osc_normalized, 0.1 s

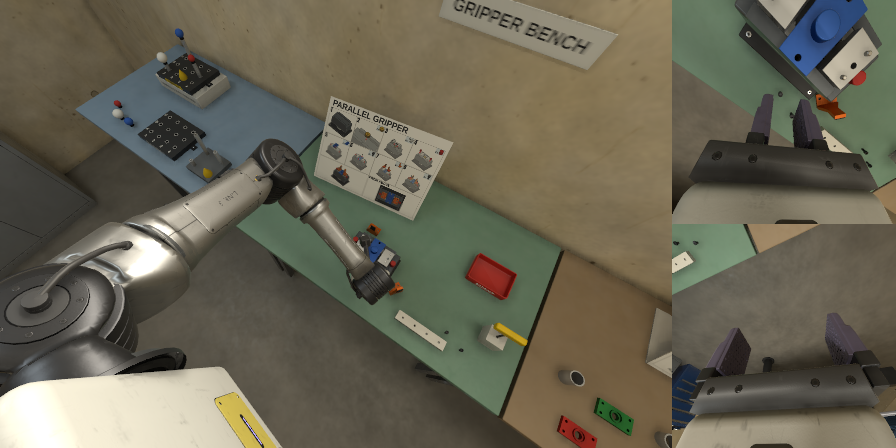R 368 -456 366, 0 0 -100, 0 -100 0, 94. L 414 127 119, 26 22 -94, 66 -75 1, 28. Base. Head 45 64. Camera 204 44 898, 31 31 -90, 71 -71 0

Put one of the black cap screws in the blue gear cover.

[0.000, 0.000, 0.000, 0.000, 0.000, 0.000, -1.00, -0.032, -0.019, -0.047, 0.017, -0.034, -0.097, 0.39, 0.000, 0.000, 0.000, 0.000, 0.000]
